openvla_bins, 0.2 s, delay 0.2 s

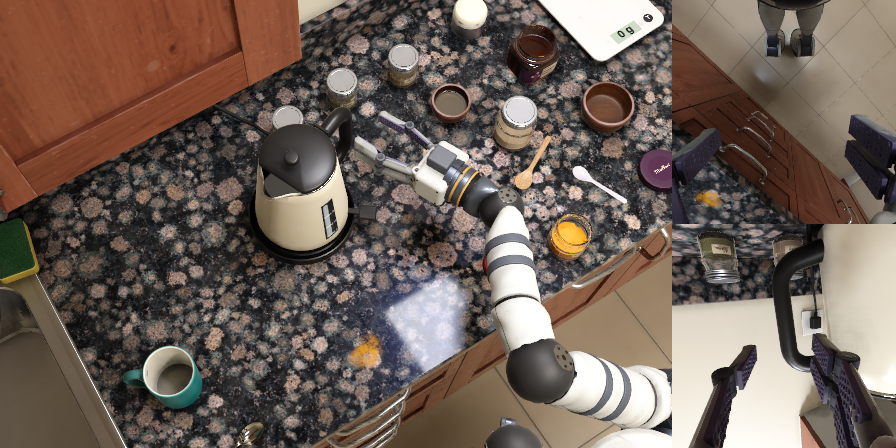R 65 -141 1443, -82 -51 27, -58 72 -39, 58. L 223 359 1258, 7 40 91, -23 90 -38, 120. Camera 1434, 0 -39 -92

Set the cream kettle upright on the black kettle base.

135 127 118 123 134 125 255 128 128 128 128 128 128 255
